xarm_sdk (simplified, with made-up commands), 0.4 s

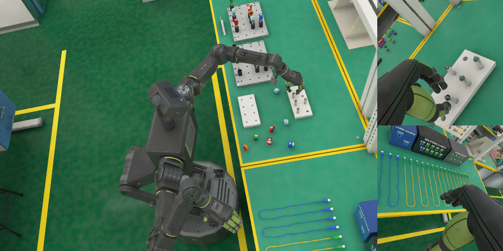R 318 -402 331, 0 0 -100, 94 -34 0, 96, tips 15 -12 123, 21 106 124, 4 106 125, -13 107 122, -28 104 102. L 569 389 79, 0 0 -100, -99 15 0, 22, tips 15 -28 125, 24 -65 126, 7 -66 126, -10 -41 66, -21 -39 59. Camera 519 -871 1750, -24 51 -83, 97 15 -19
right.set_servo_cartesian([318.1, -401.9, 331.5, 179.8, -0.1, 70.1])
right.set_gripper_position(850)
right.move_thumb(15.0, -12.0, 123.1)
right.move_index(21.1, 105.7, 124.2)
right.move_middle(4.0, 106.2, 125.3)
right.move_ring(-12.5, 106.7, 121.6)
right.move_little(-28.1, 104.4, 102.2)
left.set_servo_cartesian([569.1, 388.9, 79.1, 179.9, 0.0, -98.5])
left.set_gripper_position(199)
left.move_thumb(14.7, -28.0, 124.8)
left.move_index(23.9, -65.3, 125.6)
left.move_middle(6.6, -65.7, 125.5)
left.move_ring(-9.9, -40.7, 65.6)
left.move_little(-21.1, -39.5, 59.2)

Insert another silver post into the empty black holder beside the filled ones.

right.set_servo_cartesian([318.1, -401.8, 331.5, 179.8, -0.1, 70.1])
left.set_servo_cartesian([568.9, 388.8, 53.0, 179.9, 0.0, -98.5])
left.set_gripper_position(198)
left.move_thumb(14.7, -28.1, 124.8)
left.move_little(-20.9, -39.5, 59.3)
